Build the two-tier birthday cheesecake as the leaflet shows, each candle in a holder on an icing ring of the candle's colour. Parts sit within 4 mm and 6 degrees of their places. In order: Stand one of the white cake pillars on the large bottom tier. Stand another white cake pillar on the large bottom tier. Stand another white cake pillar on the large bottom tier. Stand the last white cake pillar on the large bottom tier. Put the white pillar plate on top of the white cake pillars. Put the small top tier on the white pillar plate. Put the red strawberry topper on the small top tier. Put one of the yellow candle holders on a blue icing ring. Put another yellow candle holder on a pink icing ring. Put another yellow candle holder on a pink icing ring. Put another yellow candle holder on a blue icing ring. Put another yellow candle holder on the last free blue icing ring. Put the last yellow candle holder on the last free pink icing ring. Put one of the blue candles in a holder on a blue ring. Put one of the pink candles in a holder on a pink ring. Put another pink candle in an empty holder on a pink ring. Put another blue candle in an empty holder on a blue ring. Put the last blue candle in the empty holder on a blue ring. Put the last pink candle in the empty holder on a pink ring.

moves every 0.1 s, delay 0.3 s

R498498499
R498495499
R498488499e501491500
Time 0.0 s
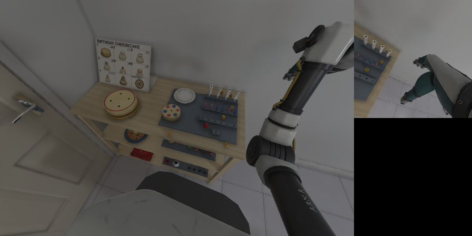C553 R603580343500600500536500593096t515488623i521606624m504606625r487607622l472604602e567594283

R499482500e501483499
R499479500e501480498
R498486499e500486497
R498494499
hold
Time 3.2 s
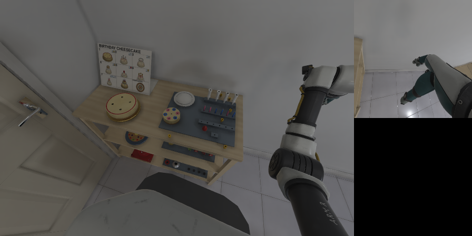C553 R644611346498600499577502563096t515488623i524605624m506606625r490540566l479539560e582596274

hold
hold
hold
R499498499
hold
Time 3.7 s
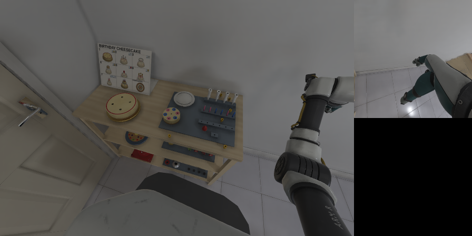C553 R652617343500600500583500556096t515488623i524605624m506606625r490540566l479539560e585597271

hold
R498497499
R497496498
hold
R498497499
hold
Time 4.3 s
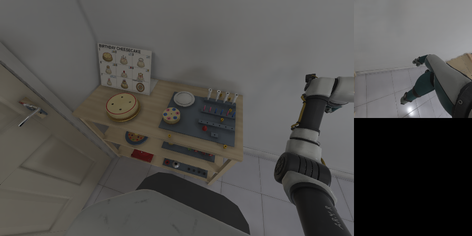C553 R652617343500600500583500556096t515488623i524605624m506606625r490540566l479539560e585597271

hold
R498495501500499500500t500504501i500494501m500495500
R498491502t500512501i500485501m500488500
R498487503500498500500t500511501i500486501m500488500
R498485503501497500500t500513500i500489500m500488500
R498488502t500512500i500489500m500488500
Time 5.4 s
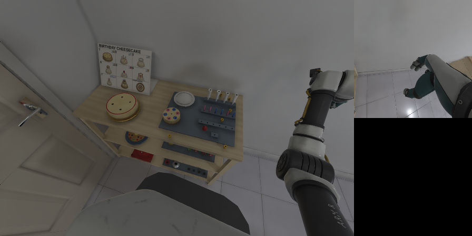C553 R652612345500600500581500559057t515510624i524581626m506584625r490540566l479539560e586595272

Rt500499500i500499500m500499500
Rt500508499i499496499m500495499r500500499l500500499
Rt500502500i500498500m500499500r501500500 B500502507
Rt500510499i500494499m500495499r500500498l500500498 B501507520
Rt500499500i500501500m500501500r500500501l500500501 B501512534
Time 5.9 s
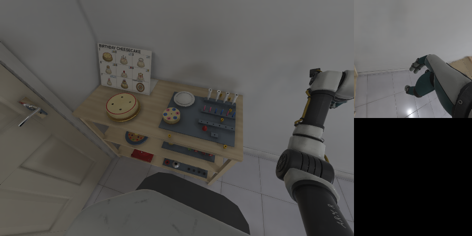C553 R651612345500600501581500559043t515517624i524575626m506575625r490540566l479539560e586595272

Ri500502500l500500501 B501517548
Rr500500501 B501520559
B501523568
B501525572
B501526573
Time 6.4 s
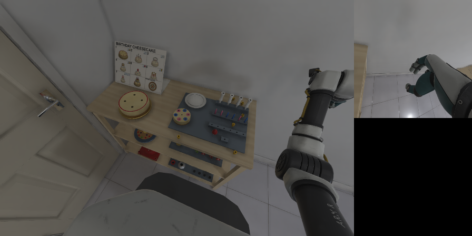C553 R650612345499600501581500559037t515521624i523573625m506573625r490540566l478539560e586595271

B501524571
B501523567
B501520557
B501516545
R500498498500500500500 B500510532
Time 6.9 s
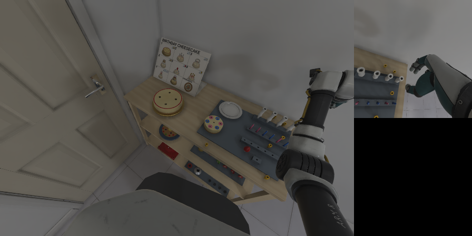C553 R651612344500600500581500559039t515520624i524574625m506574625r490540566l478539560e588595269

B500505517
R500498498
hold
hold
hold
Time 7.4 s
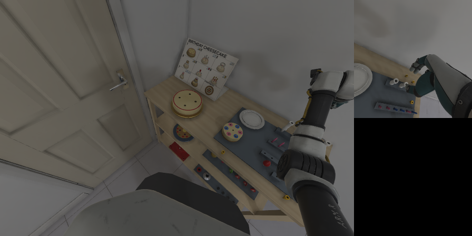C553 R652612344500600500581500559039t515520624i524574625m506574625r490540566l478539560e587595271

hold
hold
hold
hold
hold
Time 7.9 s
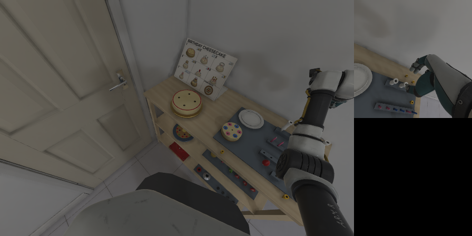C553 R651612345500600500581500559039t515520624i524574625m506574625r490540566l478539560e586595272

hold
R498504500
R497512502500499500500
R497525503500498500500
R498536503500497499500
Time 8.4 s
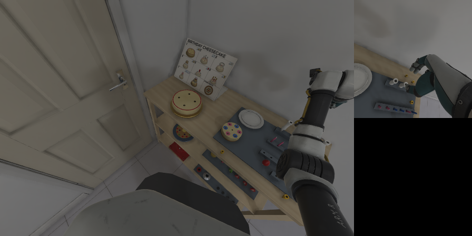C553 R651612345500600500581500559039t515520624i524574625m506574625r490540566l478539560e586595272

R499544503500497499500
R499543503500497500500
R499534503
R499523502501499500500
R499510500501499499500
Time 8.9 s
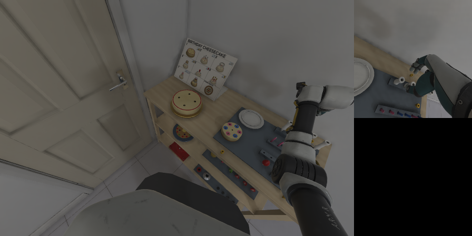C553 R651629346500600500578500562039t515520624i524574625m506574625r490540566l478539560e584599270

R499502499
hold
hold
R498503500
R497510501500501500500
R497516501
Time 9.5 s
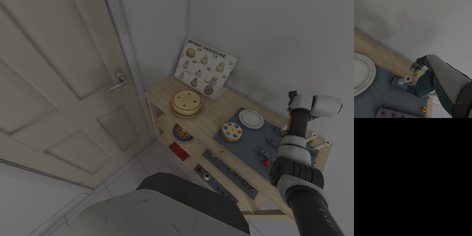C553 R652638347500600500577500564039t515520624i524574625m506574625r490540566l478539560e583601269

R498518500
R499515499
R499510499
R499504499
hold
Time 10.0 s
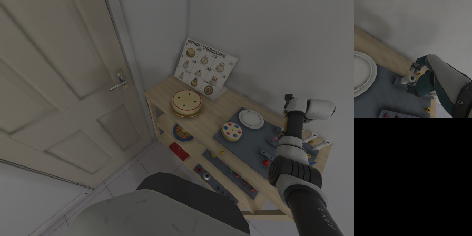C553 R651644348500600500577500563039t515520624i524574625m506574625r490540566l478539560e582601270

hold
Rt500505500i500495500m500496500
hold
Rm500496500
Rt500503500i500495500m500496500
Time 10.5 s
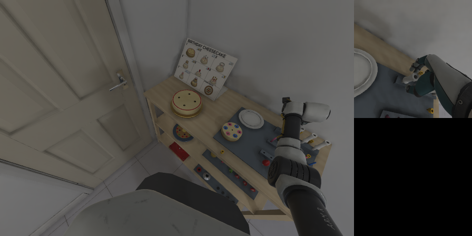C553 R651648348500600500578500563039t515520624i524574625m506574625r490540566l478539560e582601270

Rt500503500i500495500m500496500
Ri500495500m500496500
Rt500503500i500495500m500496500
Rt500503500i500495500m500496500
Rt500503500i500495500m500496500
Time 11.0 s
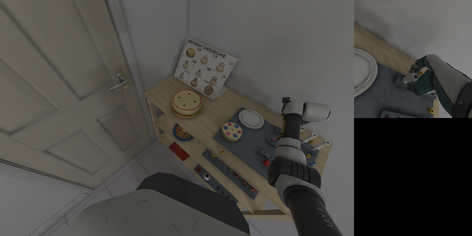C553 R651648348500600500577500563025t515526624i524565625m506567625r490540566l478539560e582601270

Rt500499500i500495500m500496500
Ri500495500m500496500
Ri500495500m500496500
R499497500i500495500m500496500
R499492500i500494500m500496500
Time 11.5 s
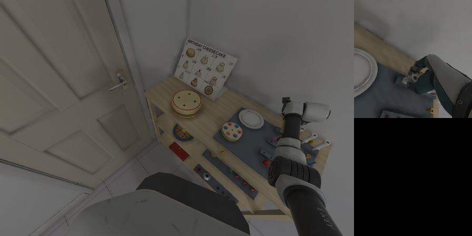C553 R651648348500600500578500563016t515529624i524558625m506561625r490540566l478539560e582601270

R498485499m500495500
R497473500i500498499m500498500
R495465502500499500500t500507499i499498499m500499499l500500499
R488460509500497500500t501512497i499497498m500498498r500500497l501501498
R480463514500495500500t501515497i498495498m499496498l501500497
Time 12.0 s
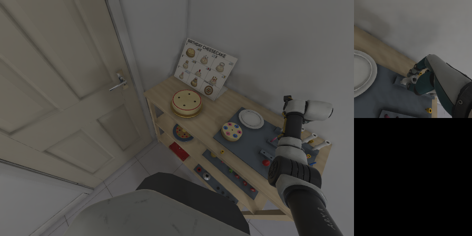C553 R651644348500600500577500563014t515525624i524552626m506556626r490540566l478539560e582601269

R472466520500493500500t501512497m499495497r500500497l501501497
R469471521499492500500i498493497m499494497r500500497
R473477518499494500500m500493497r500500497l501500498
R480484512500496500500i499493498r500500497l500500498
R489491506
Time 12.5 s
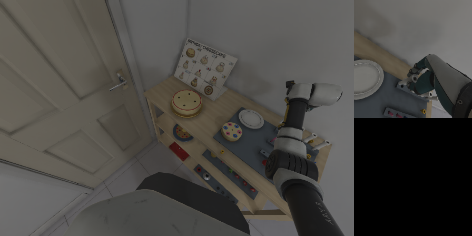C553 R643627355500600500572500569011t515529624i523552626m506557625r490540563l479540557e580598274

R496496501500499500500t501511497r500500497l500500498
R499498499
Rr500501498l500501498
hold
hold
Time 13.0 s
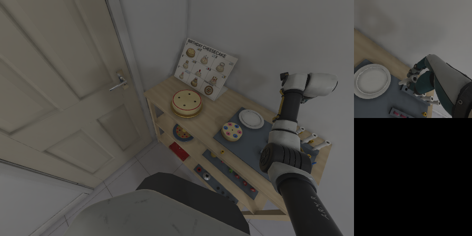C553 R636622359500600500568500573010t515529624i524551626m506556625r490540559l479540554e576596278

Ri498495498r499501499l500501499
R498498500
hold
R498498500r500501499
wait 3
B500502503
B499506513
B497512526
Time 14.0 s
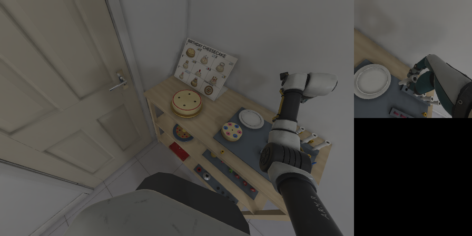C553 R636622359500600500568500573010t515529624i524551626m506556625r490542556l478541551e576595278

B496519540
B495525552
B493530562
B492533569
B491536574
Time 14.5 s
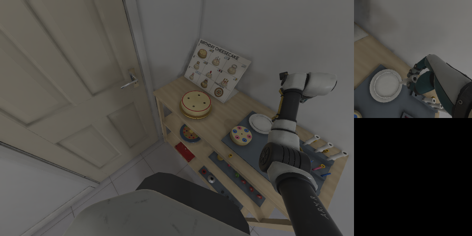C553 R635622360500600500568500573010t515529624i524551626m506556625r490542556l478541551e576596277

B491536576
B491535575
B492533570
B493530564
B494526556
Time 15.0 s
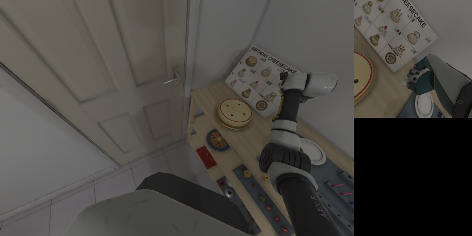C553 R636622359500600500568500573010t515529624i524551626m506556625r490542556l478541551e579596275

B495521544
B497515531
B498508517
hold
hold
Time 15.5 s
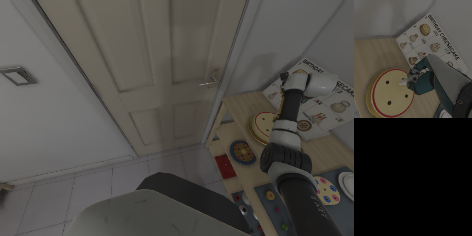C553 R637622359500600499568500573010t515529624i524551626m506556625r490542556l478541551e579595276

hold
hold
hold
hold
hold
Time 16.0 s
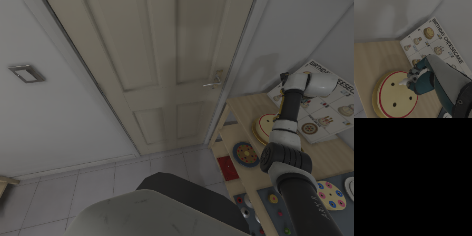C553 R636622359500600500568500573010t515529624i524551626m506556625r490542556l478541551e576595278

hold
hold
hold
R497501500
R495506501500499499500
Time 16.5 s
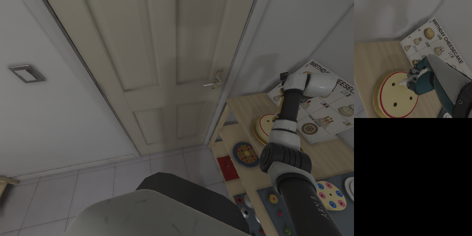C553 R636622359500600500568500573010t515529624i524551626m506556625r490542556l478541551e576596278

R493514502
R493519503500499499500
R495518502
R497513501
hold
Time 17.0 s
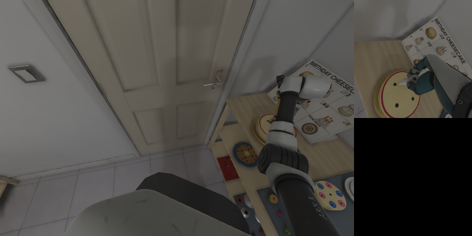C553 R635626360501600500568500574010t515529624i524551626m506556625r490542556l478541551e575597278

hold
R498498499
hold
hold
R499501500t500511498r500501499
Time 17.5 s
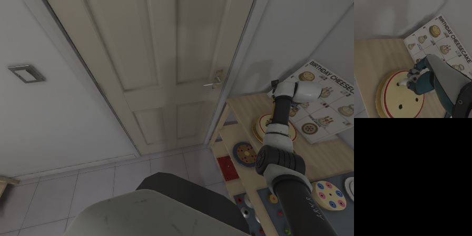C553 R634631361501600500567499574010t515529624i524551626m506556625r490542556l478541551e574598277

R498505501500500499500
R498507500
R498507500
R499507499
R498508499
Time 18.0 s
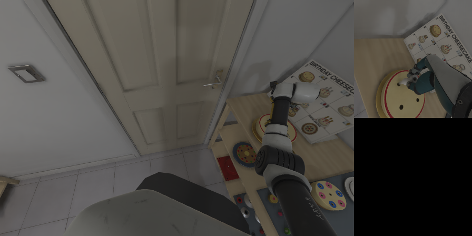C553 R634633361502600500567499574010t515529624i524551626m506556625r490543556l478541551e573598277

R498506499
hold
hold
hold
R499507499501500499500
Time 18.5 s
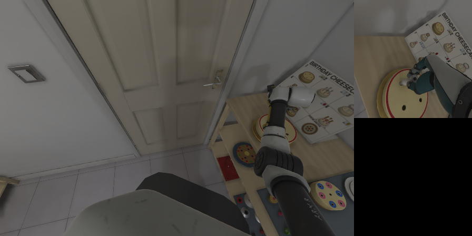C553 R634638361502600500567499574010t515529624i524551626m506556625r490543556l478541551e573599277

R499515498501500498500
R499519498
R500515499501500499500
R499510499
R499505499t501509498i499497499m500494497
Rt500503499i500499499m500498499
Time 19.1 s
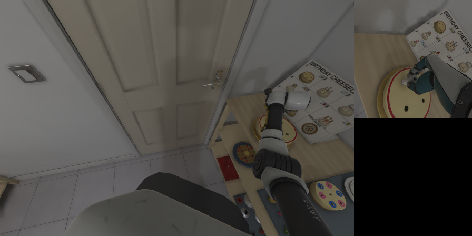C553 R634643361503600500567497574010t515529624i524551626m506556625r490543556l478541551e572601276

Rt500499500i500501500m500501500
Rt500497500i500503500m500503500
Rt500495500i500505500m500505500
Rt500487499i500521499m500516499r500498504l500499502
R498498499t500491500i500519500m500514500l501498505
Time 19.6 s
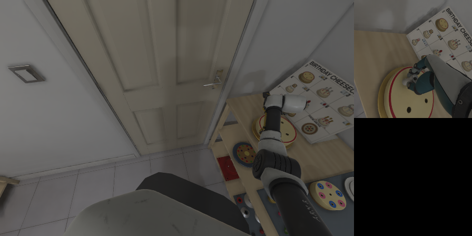C553 R634646361504600501567497574012t515527624i524552626m506558626r490543556l478541551e572601275

Rt500498500m500509500r500498507l500499504
Rt501504500i500504500r500499505
Rr500500504l500500502
Rt500502500r500500502
Rr500500502
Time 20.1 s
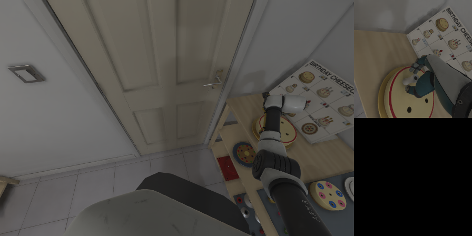C553 R634647361504600501567497574039t515518624i524572625m507573625r490541561l478540555e572602275

R499497500r500500502l500500502
R499492499
R499484499r500500501
R500473498l501500501
R503465496500501500500
R511469489500504501500l501499501
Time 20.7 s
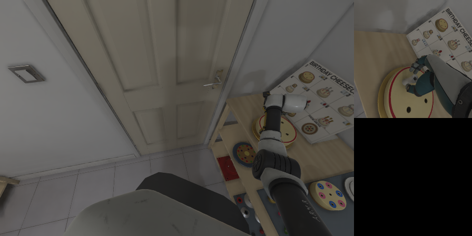C553 R634645361504600501567497574036t515521624i524572625m506572625r490541566l478540558e572602275

R519480482500507501500t500498500i500502500m500502500
R530491473500511501500
R538498467500514501500
R541501465500515502500
R538501466500514502500
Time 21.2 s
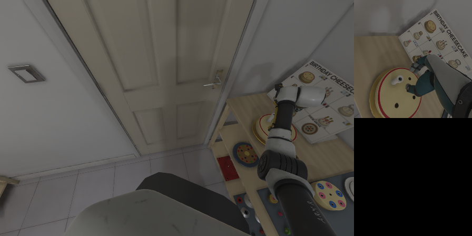C553 R640633356503600501572497569037t515521624i524573625m507573625r490540566l479539560e576601274

R529500473500511501500
R520499481499508500500
R509499490499505500500
R502498496500502500500
hold
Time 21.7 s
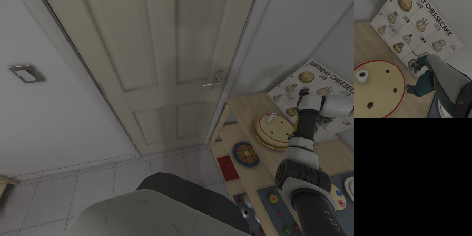C553 R659634340500600501586500550039t515520624i524574625m507574625r490540566l479539560e586600267

hold
hold
B500499497
B501494488
B502488474
B503481460
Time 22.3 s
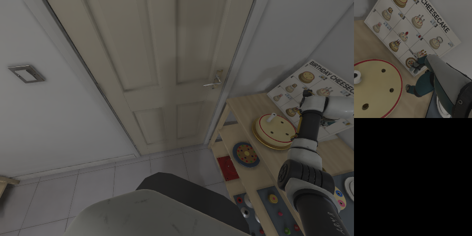C553 R661634338500600500588500548039t515520624i524574625m507574625r490540566l479539560e587600266

B504476448
B504471439
R500498499 B504467431
B504464425
B504464424
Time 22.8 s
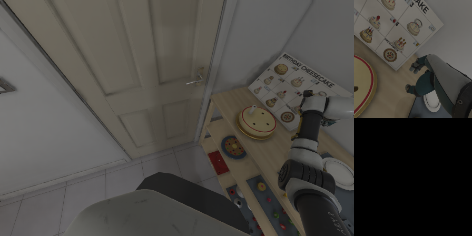C553 R661634338500600500588500548039t515520624i524574625m507574625r490540566l479539560e586600268

B504465425
B504466428
B504469434
B503473443
B503478453
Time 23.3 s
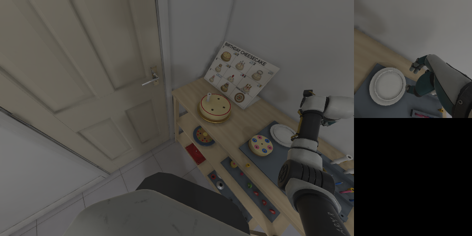C553 R660634338500600500588500548039t515520624i524574625m507574625r490540566l479539560e584600269

B503484465
B502491479
hold
hold
R496501502 B500500500
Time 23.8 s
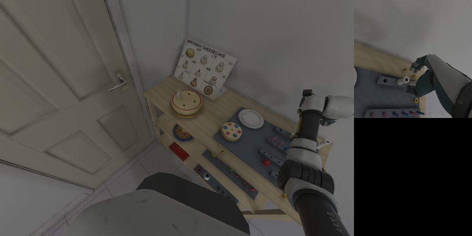C553 R660634339500600501588500548039t515520624i524574625m507574625r490540566l479539560e585600268

R496506503500499500500
R497510504
R498510504
R497506503
hold
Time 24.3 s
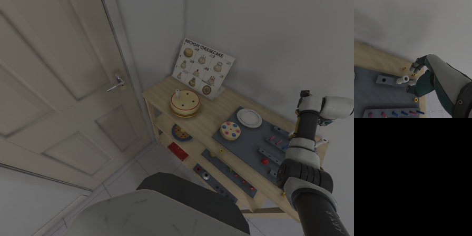C553 R660636340500600500587500549039t515520624i524574625m507574625r490540566l479539560e587600267

hold
hold
hold
hold
hold
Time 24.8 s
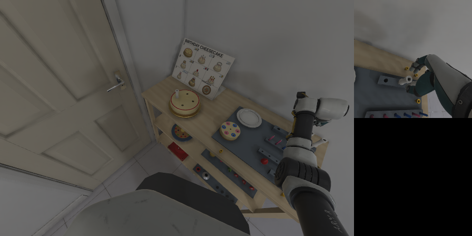C553 R659639341500600500587500549039t515520624i524574625m507574625r490540566l479539560e586600268

R500498499
hold
hold
R499498499
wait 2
R498503499
R498510498
R498516498
